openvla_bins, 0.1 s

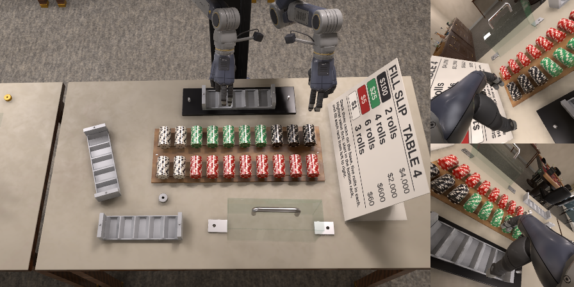R 43 -181 1408, 3 43 90, -9 90 -43, 92, tips 15 -7 125, 24 100 126, 6 100 125, -10 40 66, -21 39 60. L 306 -154 1334, 3 43 90, 1 -90 43, 80, tips 15 -1 125, 24 -95 126, 6 -96 125, -10 -41 66, -21 -40 59. Base. Camera 1303, -3 -43 -90

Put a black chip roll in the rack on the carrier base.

113 134 125 128 131 135 245 128 128 128 128 128 128 128 128 128 128 128 128 128 128 128 126 132 128 128 128 128 218 128 128 128 128 128 128 128 128 128 128 128 128 128 128 128 128 128 128
